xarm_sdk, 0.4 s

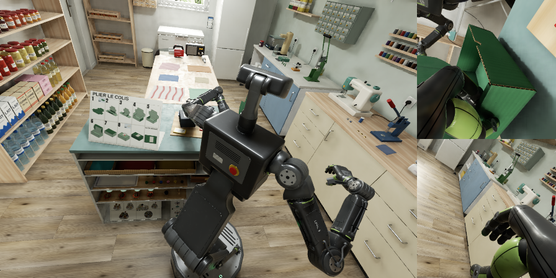R 392 -342 1013, 36 21 -91, 79 45 42, 47, tips 15 16 125, 21 77 125, 4 78 125, -12 78 121, -28 80 109. L 449 362 935, 28 -42 -86, 70 71 -12, 3, tips 16 -28 123, 21 -46 124, 4 -46 124, -12 -47 122, -28 -105 101. Base. Camera -546 -270 1701, 61 47 -63, 68 -72 12
right.set_servo_cartesian([391.7, -341.9, 1012.8, 155.1, 0.0, 120.1])
right.set_gripper_position(415)
right.move_thumb(15.2, 15.6, 124.6)
right.move_index(21.2, 77.1, 125.3)
right.move_middle(3.6, 77.9, 124.9)
right.move_ring(-12.4, 77.8, 121.4)
right.move_little(-28.0, 80.4, 108.9)
left.set_servo_cartesian([448.9, 361.6, 935.0, -172.3, 29.3, 139.2])
left.set_gripper_position(28)
left.move_thumb(15.8, -27.9, 123.3)
left.move_index(20.6, -45.9, 124.1)
left.move_middle(3.5, -46.2, 123.6)
left.move_ring(-12.3, -47.0, 122.0)
left.move_little(-28.4, -105.5, 100.6)
base.move(0.0, 0.0, 0.0)

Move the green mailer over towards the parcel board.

right.set_servo_cartesian([391.8, -341.8, 1012.9, 155.0, -0.1, 120.1])
right.set_gripper_position(416)
right.move_thumb(15.3, 15.9, 123.8)
right.move_middle(3.7, 77.2, 125.0)
right.move_ring(-12.3, 77.6, 121.3)
right.move_little(-27.9, 80.4, 108.8)
left.set_servo_cartesian([445.0, 369.0, 912.8, -171.9, 28.9, 139.5])
left.set_gripper_position(0)
left.move_thumb(18.0, -57.1, 111.6)
left.move_index(18.5, -25.7, 113.4)
left.move_middle(5.7, -34.6, 115.7)
left.move_ring(-12.1, -45.6, 121.1)
left.move_little(-28.3, -105.8, 101.0)
base.move(-0.2, 0.0, 0.0)
